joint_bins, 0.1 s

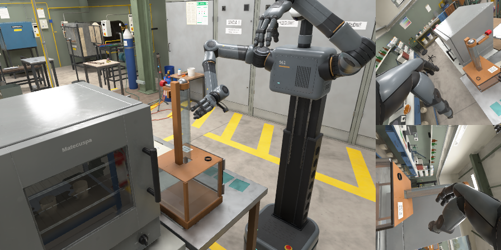R joints 75 87 -109 119 -44 -48 95, 611 -235 1234, 81 -29 -51, 55 67 50, 55, tips 17 11 123, 27 82 124, 6 82 124, -16 82 121. L joints 99 48 -40 93 73 -112 58, 568 82 1595, 0 0 -100, -100 0 0, 96, tips 17 13 122, 29 -106 124, 6 -107 125, -18 -107 121. Torso joints 881. Camera 1485 592 1725, -64 -65 -41, -70 71 -3

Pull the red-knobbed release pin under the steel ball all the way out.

138 132 129 135 153 126 122 146 128 128 128 128 128 128 128 128 128 128 128 128 128 128 128 128 128 128 128 255 128 128 128 128 128 128 128 128 128 128 128 128 128
